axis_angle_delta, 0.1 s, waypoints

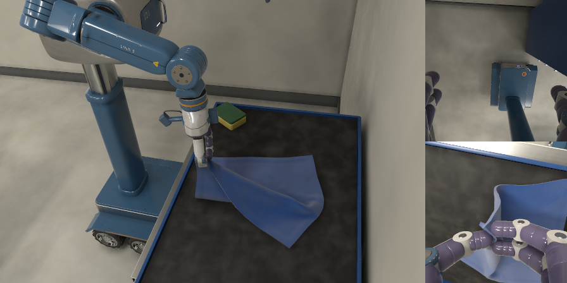R 517 -533 139, 9 -12 -99, -23 96 -13, 0, tips 0 -12 130, 12 3 130, -12 2 131. L 547 225 246, 0 0 -100, 0 -100 0, 126, tips 0 75 145, 12 -74 147, -12 -74 147. Camera 756 -1120 766, -25 70 -67, 96 27 -8

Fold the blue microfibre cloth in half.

right position: -1.4 4.0 -3.0; rotation: -0.91 -0.06 -0.41 3.6; thumb: 0.0 1.4 -1.0; index: 0.0 -0.8 -0.5; middle: 0.0 -1.1 -0.7
left position: 0.0 0.0 0.0; rotation: -0.32 -0.95 -0.02 0.1
